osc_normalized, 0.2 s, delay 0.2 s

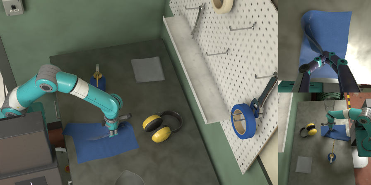R -102 -379 70, 0 0 -100, -99 -11 0, 0, tips 0 -6 122, 10 3 124, -10 4 123. Camera -935 -190 1629, 53 -19 -82, -26 -96 6

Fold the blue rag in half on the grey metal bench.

[-0.033, -0.037, 0.013, 0.000, 0.000, 0.112, 1.00, 0.000, 0.000, 0.000, 0.000, 0.000, 0.000, 0.000, 0.000, 0.000]
